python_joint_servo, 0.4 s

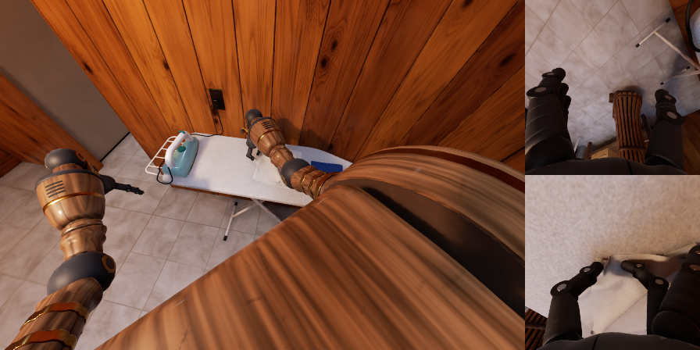R joints 42 13 50 10 -92 63, 669 -373 897, 1 0 -100, 31 -95 0, 26, tips 0 -24 145, 23 102 129, 0 20 147, -23 102 130. L joints 48 0 54 0 -102 90, 699 237 975, 0 0 -100, 0 -100 0, 126, tips 0 76 145, 23 -74 147, 0 -74 147, -23 -74 147. Torso joints 868. Camera 111 -41 1584, 50 -34 -80, -56 -83 0
right.servo_j([0.740, 0.230, 0.868, 0.172, -1.612, 1.107])
right.gripper.move(0.026)
right.move_thumb(0.000, -0.024, 0.145)
right.move_index(0.023, 0.102, 0.129)
right.move_middle(0.000, 0.020, 0.147)
right.move_ring(-0.023, 0.102, 0.130)
left.servo_j([0.844, 0.000, 0.942, 0.000, -1.785, 1.570])
left.gripper.move(0.126)
left.move_thumb(0.000, 0.076, 0.145)
left.move_index(0.023, -0.074, 0.147)
left.move_middle(0.000, -0.074, 0.147)
left.move_ring(-0.023, -0.074, 0.147)
torso.move(0.868)

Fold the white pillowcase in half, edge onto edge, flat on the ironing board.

right.servo_j([0.757, 0.238, 0.826, 0.175, -1.590, 1.094])
right.gripper.move(0.012)
right.move_thumb(0.000, -0.016, 0.145)
right.move_middle(0.000, 0.012, 0.147)
left.servo_j([0.847, -0.001, 0.934, -0.002, -1.782, 1.571])
